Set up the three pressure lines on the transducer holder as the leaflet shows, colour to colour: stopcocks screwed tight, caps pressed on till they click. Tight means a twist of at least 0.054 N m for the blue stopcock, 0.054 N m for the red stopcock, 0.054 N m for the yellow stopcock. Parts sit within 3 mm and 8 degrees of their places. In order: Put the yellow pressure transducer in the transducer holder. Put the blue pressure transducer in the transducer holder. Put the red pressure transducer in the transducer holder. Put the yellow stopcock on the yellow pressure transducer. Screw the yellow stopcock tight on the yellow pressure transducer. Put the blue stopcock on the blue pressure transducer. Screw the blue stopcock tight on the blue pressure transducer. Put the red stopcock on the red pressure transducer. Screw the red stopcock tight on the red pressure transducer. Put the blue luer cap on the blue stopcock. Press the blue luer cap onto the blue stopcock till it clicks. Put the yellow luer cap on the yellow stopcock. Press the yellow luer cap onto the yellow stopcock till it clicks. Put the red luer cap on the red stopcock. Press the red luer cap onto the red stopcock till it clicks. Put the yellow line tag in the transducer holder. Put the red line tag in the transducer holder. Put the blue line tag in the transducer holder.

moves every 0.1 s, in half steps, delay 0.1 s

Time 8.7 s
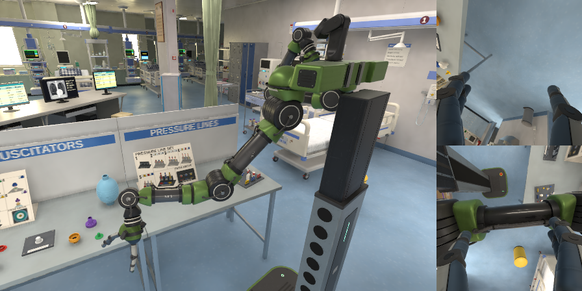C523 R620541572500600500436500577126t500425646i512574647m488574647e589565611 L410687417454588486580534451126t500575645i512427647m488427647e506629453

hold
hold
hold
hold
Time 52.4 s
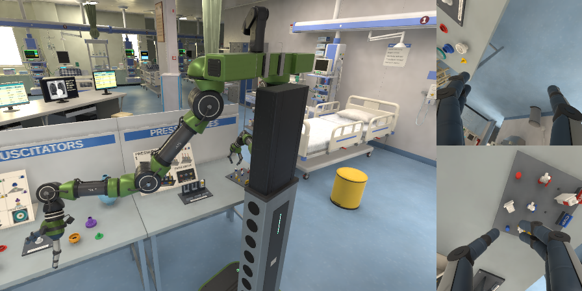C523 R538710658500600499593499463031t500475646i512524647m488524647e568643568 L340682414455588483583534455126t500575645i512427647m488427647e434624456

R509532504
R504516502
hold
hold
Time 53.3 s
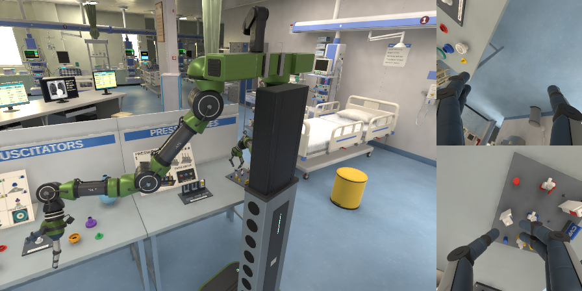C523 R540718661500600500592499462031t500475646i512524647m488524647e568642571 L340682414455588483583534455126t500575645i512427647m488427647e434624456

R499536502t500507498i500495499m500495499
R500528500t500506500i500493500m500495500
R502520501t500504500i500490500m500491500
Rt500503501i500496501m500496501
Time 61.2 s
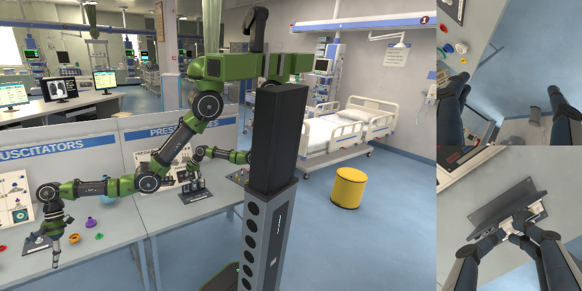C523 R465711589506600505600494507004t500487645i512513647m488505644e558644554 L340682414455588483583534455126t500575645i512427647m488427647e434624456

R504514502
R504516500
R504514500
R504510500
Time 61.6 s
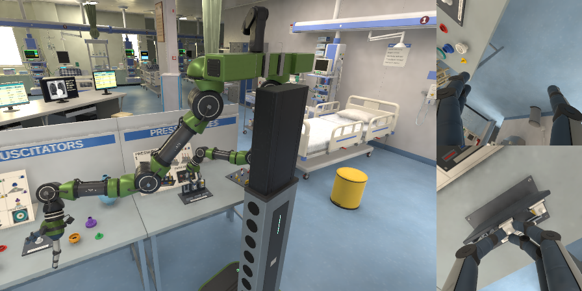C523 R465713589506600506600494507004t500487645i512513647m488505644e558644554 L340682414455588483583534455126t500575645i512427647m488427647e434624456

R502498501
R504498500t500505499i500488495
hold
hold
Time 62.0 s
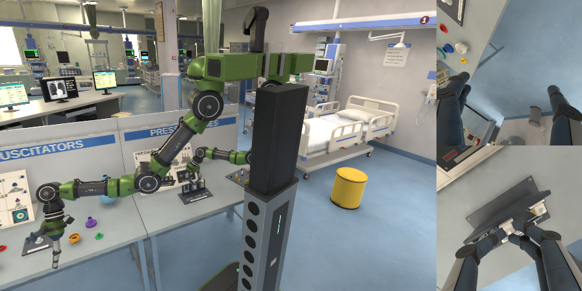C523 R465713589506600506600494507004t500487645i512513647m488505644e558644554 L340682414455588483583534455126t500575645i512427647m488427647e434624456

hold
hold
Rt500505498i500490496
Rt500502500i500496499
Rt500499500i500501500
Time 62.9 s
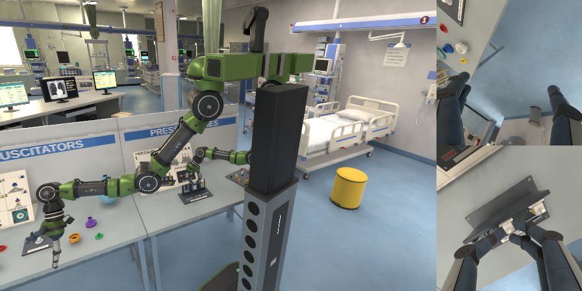C523 R465713589506600506600494507009t500485645i512516647m488507644e558644554 L340682414455588483583534455126t500575645i512427647m488427647e434624456

Rt500493501i500503501m500511502
Rt500494501
Rt500499500m500505501
hold
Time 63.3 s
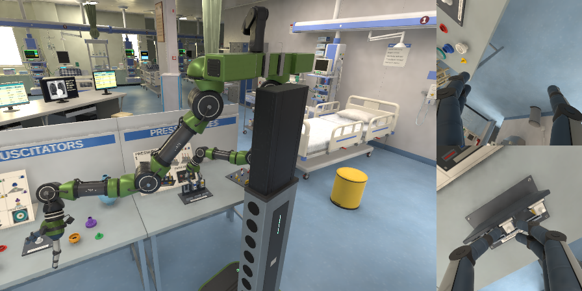C523 R465713589506600506600494507024t500477646i512520647m488518646e558644554 L340682414455588483583534455126t500575645i512427647m488427647e434624456

Ri500500499
Rt500501500
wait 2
R503484499
R503466499
R509444504
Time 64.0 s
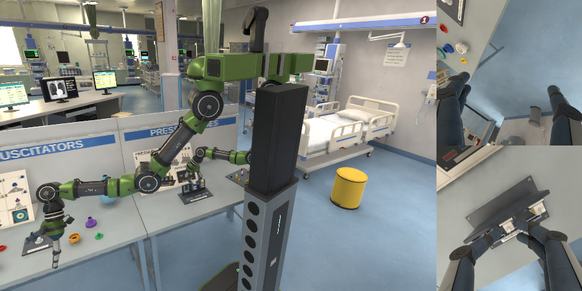C523 R465712589506600506600494507023t500479645i512520646m488519646e558644554 L340682414455588483583534455126t500575645i512427647m488427647e434624456

R521432511
R551432528497502501500
R581438545497504501500m500501500
R615450562497508501500i500501500
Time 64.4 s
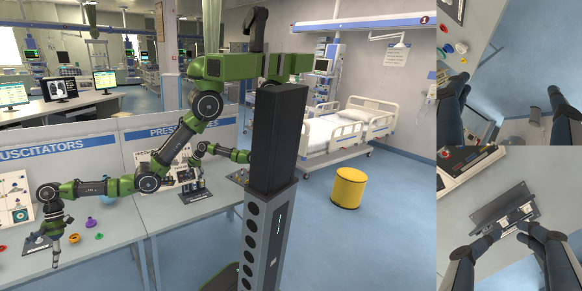C523 R469702591505600505600494507023t500479645i512520646m488519646e561644553 L340682414455588483583534455126t500575645i512427647m488427647e434624456

R637460571499510502500t500499500m500502500
R652470578499514502500i500501500
R656478582499516502500t500498500i500502500m500502500
R659484585499518502500t500498500
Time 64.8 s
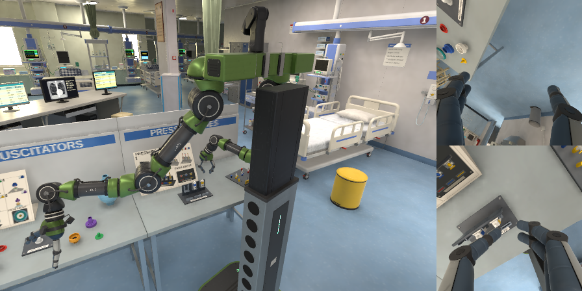C523 R488696602504600504600496501025t500478645i512521646m488521646e571645548 L340682414455588483583534455126t500575645i512427647m488427647e434624456

R659492585499518502500t500498500i500502500m500502500
R660498588499520502500t500498500
R660506588499520502500i500502500m500502500
R660512588499522502500m500501500
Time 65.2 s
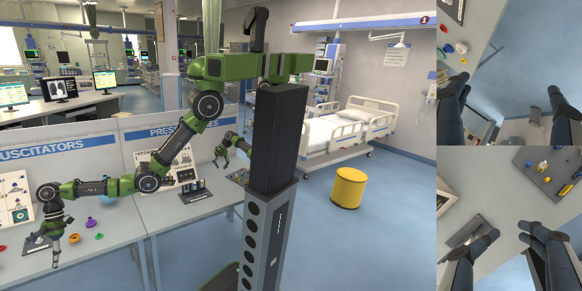C523 R512695615503600503600498492030t500476645i512523646m488523646e576645541 L340682414455588483583534455126t500575645i512427647m488427647e434624456

R661516586497522501500
R661520586497522501500
R661522586497520501500
R659528585499518502500
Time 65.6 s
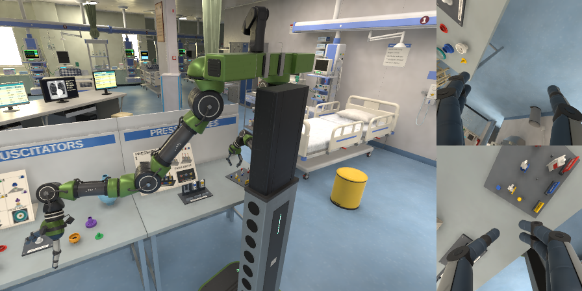C523 R536697628501600501598499480031t500475645i512524646m488524646e573645540 L340682414455588483583534455126t500575645i512427647m488427647e434624456

R656536584499516502500
R651548579500514500500
R643560574498512499500
R618574561
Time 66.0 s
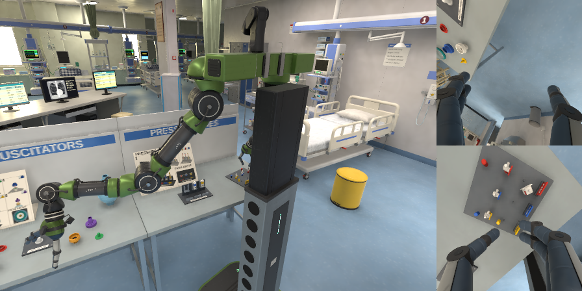C523 R559703641499600500596501472031t500475645i512524646m488524646e571645549 L340682414455588483583534455126t500575645i512427647m488427647e434624456

R590580549
R557572531501502498500
R530554517501502498500
R514534508
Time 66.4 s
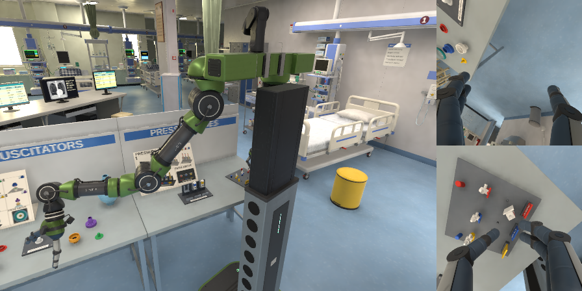C523 R572714648500600499595500470031t500475645i512524646m488524646e573644559 L340682414455588483583534455126t500575645i512427647m488427647e434624456

R506518502
hold
hold
hold
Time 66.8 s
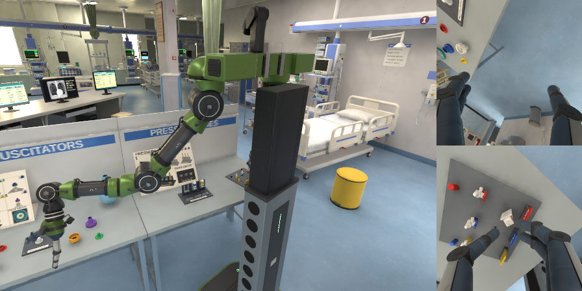C523 R573717649500600499595500469031t500475645i512524646m488524646e574644561 L340682414455588483583534455126t500575645i512427647m488427647e434624456

R502514501500498500500
R502528501500496500500t500504500i500496500m500496500
R502538501t500505500i500495500m500495500
R502538501t500508500i500492500m500492500
R502530501t500501500i500499500m500499500
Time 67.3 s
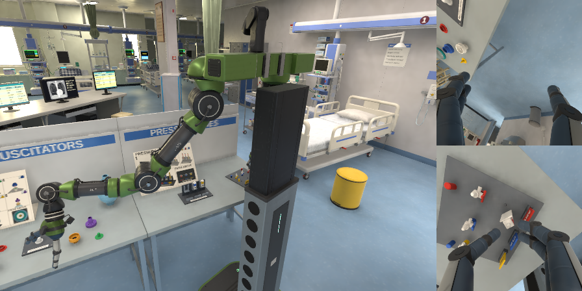C523 R573720649500600499596500471026t500478645i512522646m488521647e574644562 L340682414455588483583534455126t500575645i512427647m488427647e434624456

R502520501t500505498i500497499m500496499
R502510501t500505500i500495500m500495500
Rt500504500i500496500m500496500
Rt500503501i500496501m500496501
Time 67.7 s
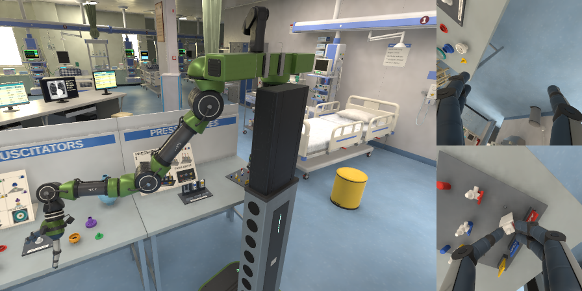C523 R573724649500600499596500471015t500484644i512517646m488516646e574644563 L340682414455588483583534455126t500575645i512427647m488427647e434624456

Rt500501500i500498500m500499500
Rt500503499i500497499m500498499
Rt500507497i500495498m500495498
Rt500509496i500493497m500494497
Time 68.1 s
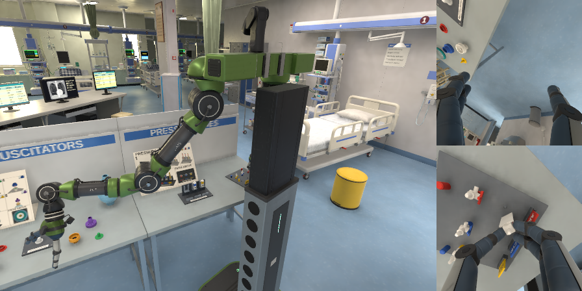C523 R573724649500600500596500471010t500486645i512514647m488513646e574644563 L340682414455588483583534455126t500575645i512427647m488427647e434624456

hold
Rt500507497i500490496m500496498
Rt500506498m500498500
hold
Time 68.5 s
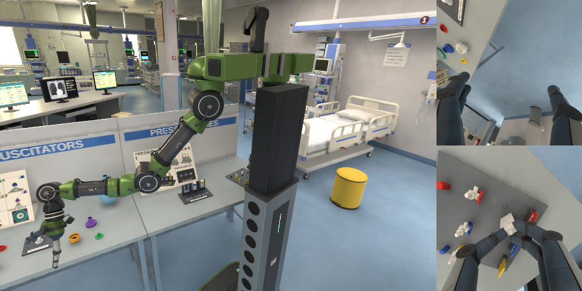C523 R573724649500600499596500471005t500489644i512515647m488507644e574644563 L340682414455588483583534455126t500575645i512427647m488427647e434624456

hold
R501484498m500499500
R499466497
R486436492502498501500
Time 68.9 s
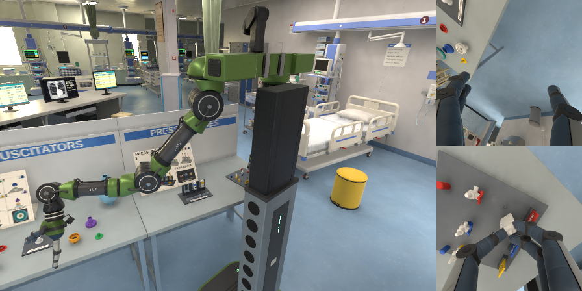C523 R573724649500600499596500471004t500489644i512515647m488506644e574644563 L340682414455588483583534455126t500575645i512427647m488427647e434624456

R469414480
R438402463503496499500
R411402445503494499500
R386414430503492497500
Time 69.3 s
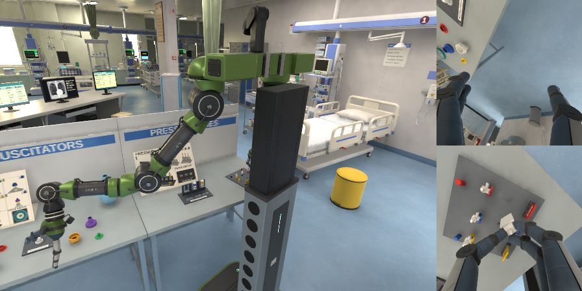C523 R569713647500600500596500472004t500489644i512515647m488505644e573644558 L340682414455588483583534455126t500575645i512427647m488427647e434624456

R372426422503490497500
R363442418504488495500
R355452417504484495500
R351462417504482495500
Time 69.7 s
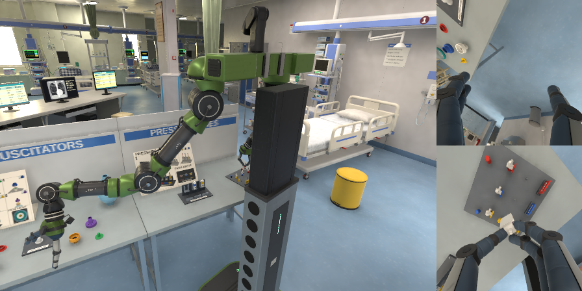C523 R551701636503600503597498476004t500489644i512515647m488505644e571645545 L340682414455588483583534455126t500575645i512427647m488427647e434624456

R349468416506482496500i500488496
R350474414506482496500
R350478412507482494500
R351482411505480493500
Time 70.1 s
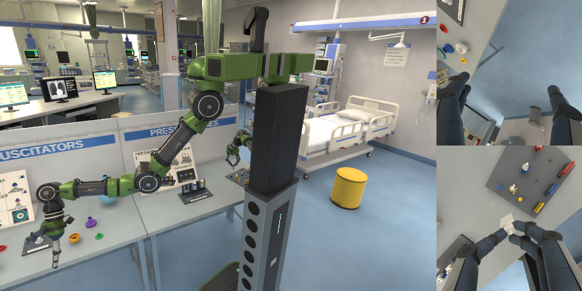C523 R528696624507600506599494485004t500489644i512515647m488505644e575644538 L340682414455588483583534455126t500575645i512427647m488427647e434624456

R351486411505480493500
R350490412505480493500
R349494412505480493500
R349498412505482493500
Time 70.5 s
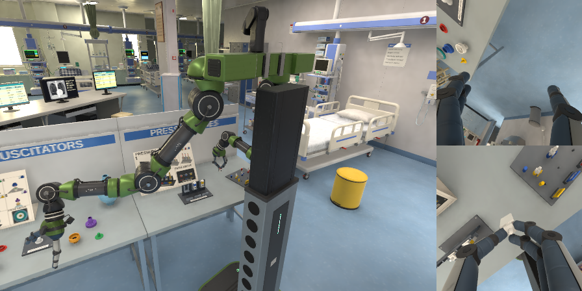C523 R505693610510599510599490495004t500489644i512515647m488505644e577645542 L340682414455588483583534455126t500575645i512427647m488427647e434624456

R349500410504484495500
R350504408504486495500
R354510410502486494500
R361516413502488496500
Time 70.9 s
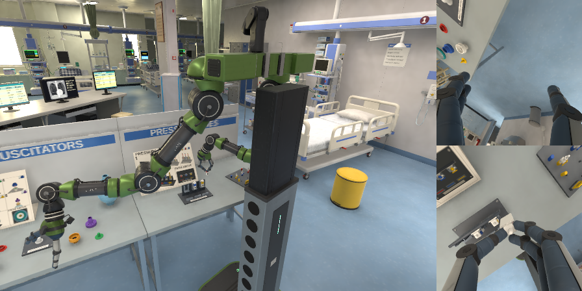C523 R482693597514598514599486504004t500489644i512515647m488505644e568645550 L340682414455588483583534455126t500575645i512427647m488427647e434624456

R370524418501490498500
R386532430
R406536445500496500500
R438536463
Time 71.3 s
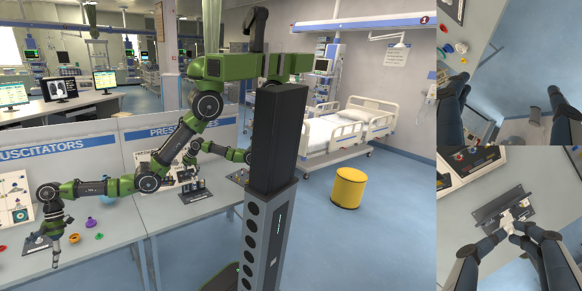C523 R461697585515598516598483509004t500489644i512515647m488505644e553643553 L340682414455588483583534455126t500575645i512427647m488427647e434624456

R465532481
R486524492
hold
hold
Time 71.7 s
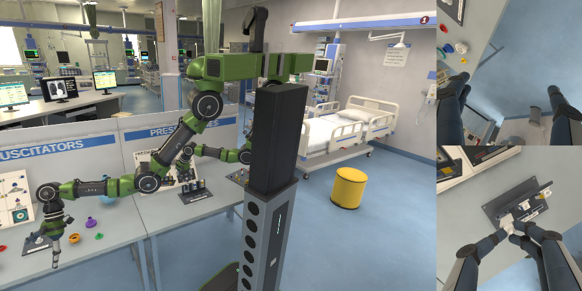C523 R453702580516597516598483510004t500489644i512515647m488505644e546641554 L340682414455588483583534455126t500575645i512427647m488427647e434624456

hold
hold
R503500499502500501500
R500504500506502496500t500505499i500487495
R496506498513502490500
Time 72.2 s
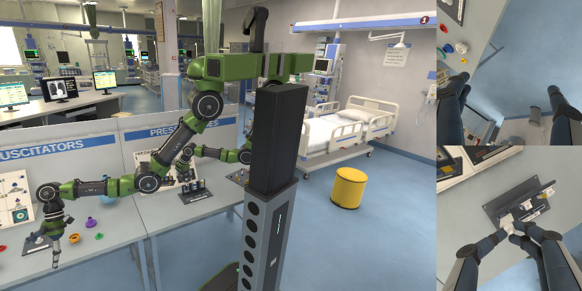C523 R452703580515598516598483510004t500489644i512515647m488505644e546641554 L340682414455588483583534455126t500575645i512427647m488427647e434624456

R494508498516504487500
R496510498t500507497m500499500
R498508499
R498504504
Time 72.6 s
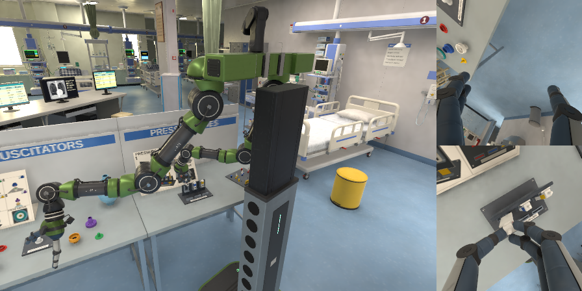C523 R452704580520595522597478507004t500488645i512514647m488505644e543640553 L340682414455588483583534455126t500575645i512427647m488427647e434624456

R499500506t500506498i500489495
R501500509m500501500
R499500506
R498500504i500489496
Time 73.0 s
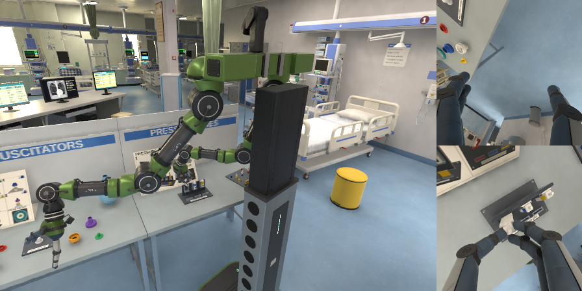C523 R451705581521595523597477507004t500488645i512514646m488505644e542640553 L340682414455588483583534455126t500575645i512427647m488427647e434624456

R496500500500498500500
R496500498
R497500497500496500500
R499502497500496500500
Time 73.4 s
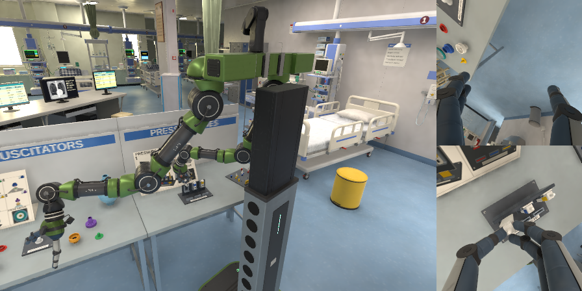C523 R450705581521595523597477507004t500488645i512514646m488505644e541640554 L340682414455588483583534455126t500575645i512427647m488427647e434624456

R502502496500496500500
R500500496
hold
R497498497
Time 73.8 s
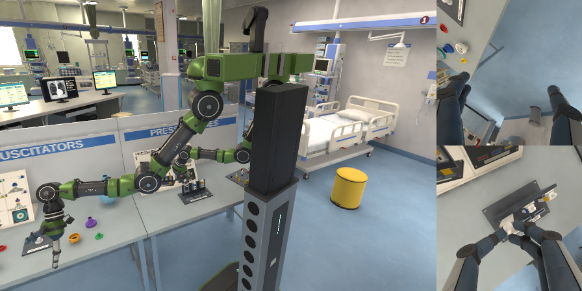C523 R450706580521595524597476509004t500488645i512514646m488505644e541640554 L340682414455588483583534455126t500575645i512427647m488427647e434624456

R501498498498498504500
R504500502492498509500
R510500507485500515500
R512500512479500519500
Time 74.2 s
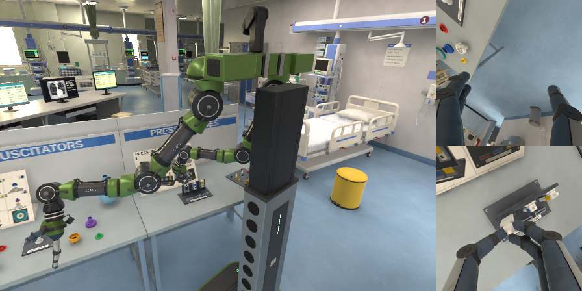C523 R450706580520595523597478510004t500488645i512514646m488505644e541640554 L340682414455588483583534455126t500575645i512427647m488427647e434624456

R514502513479500519500
R512506512480500517500
R511510509483500514500
R508512506
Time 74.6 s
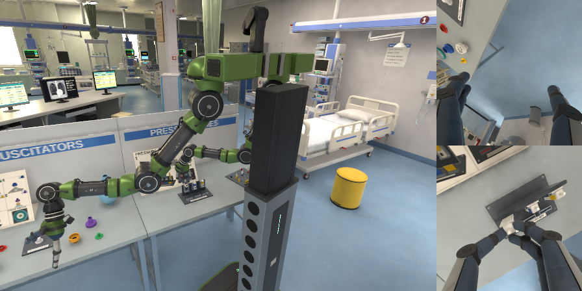C523 R451706581510599512599488512004t500488645i512514646m488505644e546641555 L340682414455588483583534455126t500575645i512427647m488427647e434624456

R505512504
R504514502
R503516499
R503516499
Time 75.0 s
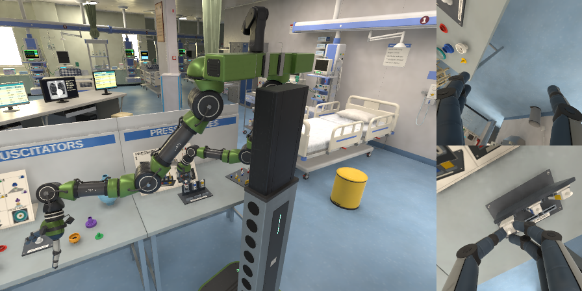C523 R451708582507599508599492512004t500488645i512514646m488505644e548642555 L340682414455588483583534455126t500575645i512427647m488427647e434624456

R503516499
R503516499
R502516501
R500516500
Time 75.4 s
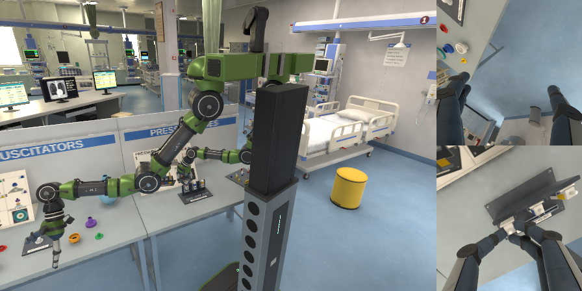C523 R452711582507599508599492512004t500489645i512515647m488505644e548642555 L340682414455588483583534455126t500575645i512427647m488427647e434624456

R502516501
R502514501
Rt500504499
hold
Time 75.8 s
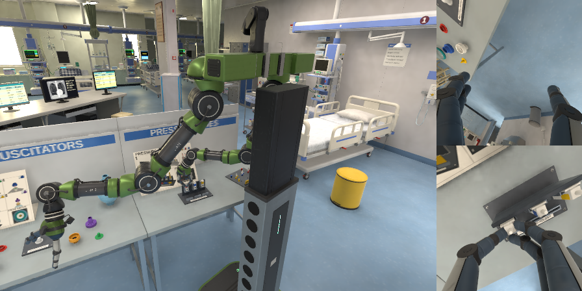C523 R452713582507599508599492512003t500489644i512515647m488505644e547642555 L340682414455588483583534455126t500575645i512427647m488427647e434624456

R502498501
hold
Ri500486494
hold
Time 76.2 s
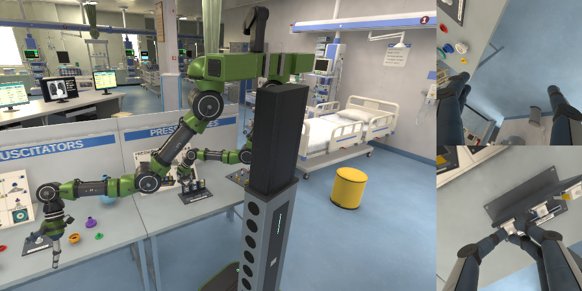C523 R452713582506599508599493512004t500489645i512515647m488505644e547642555 L340682414455588483583534455126t500575645i512427647m488427647e434624456

hold
hold
Ri500488496
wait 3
Rt500502499i500491496
Rt500501500i500497499
Rt500499500i500501500m500501500
Rt500498500i500502500m500503500
Rt500496500i500503500m500504500
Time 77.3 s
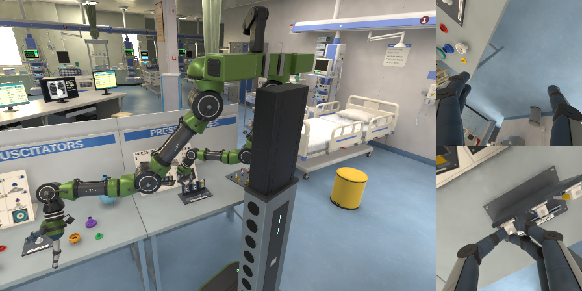C523 R452713582507599508599493512005t500489645i512517647m488506644e547642555 L340682414455588483583534455126t500575645i512427647m488427647e434624456

Rt500494500i500504499m500506500
Rt500490501i500505500m500509502
Rt500490501i500502500m500509502
Rt500495501i500499500m500507502
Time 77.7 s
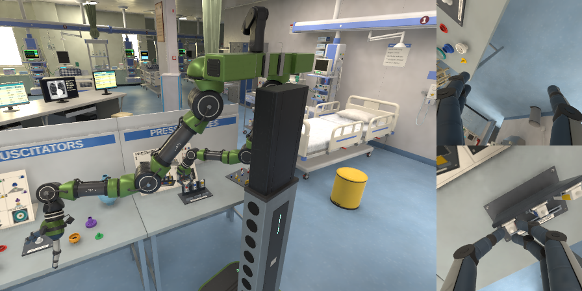C523 R451713582507599508599493512016t500483645i512521647m488512644e547642555 L340682414455588483583534455126t500575645i512427647m488427647e434624456

Rt500499500m500505501
Rm500503501
hold
hold
R503484499
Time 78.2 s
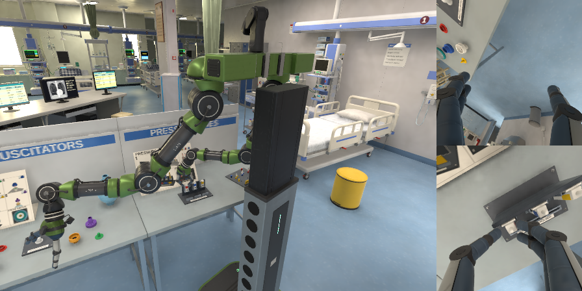C523 R451713582507599508599493512023t500479645i512520647m488520646e547642555 L340682414455588483583534455126t500575645i512427647m488427647e434624456

R506468501
R515450506
R530442517
R559444540500496500500
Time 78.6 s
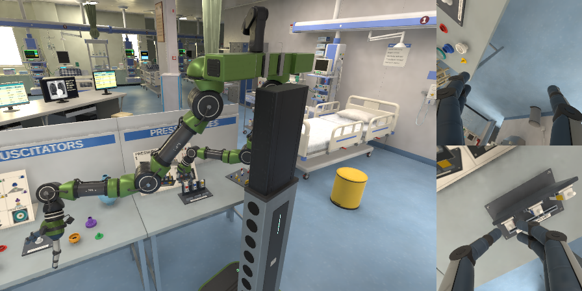C523 R452708582506599508599493512024t500479645i512520647m488520646e548642555 L340682414455588483583534455126t500575645i512427647m488427647e434624456

R589452562498490499500t500499500i500501500m500501500
R616462580497484501500
R631472591496476500500t500498500i500502500m500502500
R635480597496470500500t500499500
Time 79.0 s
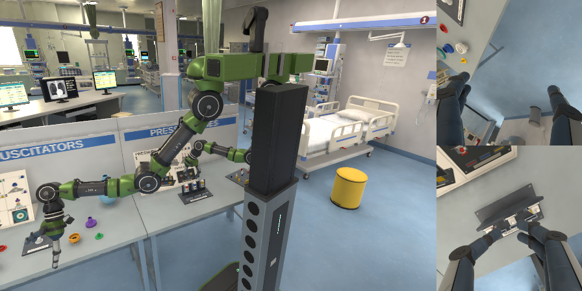C523 R465701592506600507598493517025t500478645i512521647m488520646e556644554 L340682414455588483583534455126t500575645i512427647m488427647e434624456

R636486599496464500500t500498500i500502500m500503500
R638492600494460499500m500502500
R642496602494458499500t500498500i500502500m500502500
R643502602493456501500
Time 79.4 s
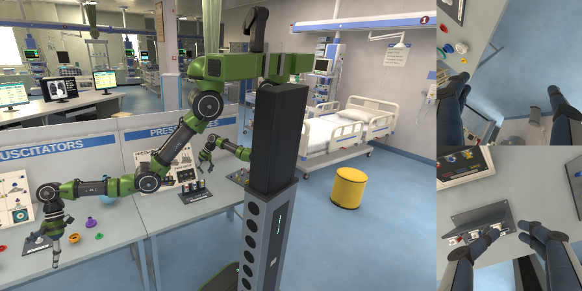C523 R486699607504600505593494535029t500476645i512523647m488523647e565645553 L340682414455588483583534455126t500575645i512427647m488427647e434624456

R646508601495454502500
R644516600495454502500
R643522598496456500500
R639528598496458500500
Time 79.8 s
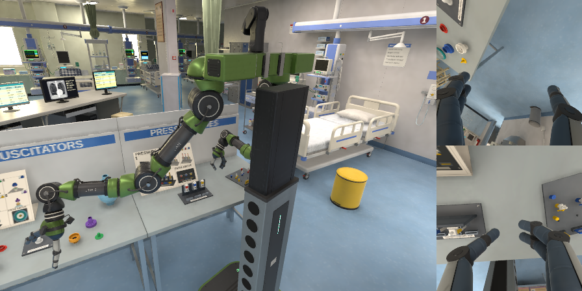C523 R507700622501600503583497556031t500475645i512524647m488524647e566645556 L340682414455588483583534455126t500575645i512427647m488427647e434624456

R637534597496462500500
R634546594496468500500
R628558587497474501500
R607570570498482499500
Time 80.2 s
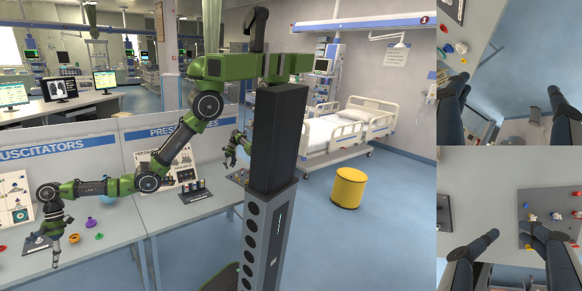C523 R527706637500600501570500571031t500475645i512524647m488524647e565643565 L340682414455588483583534455126t500575645i512427647m488427647e434624456

R580574552498488499500
R549566532
R525550517
R510532507
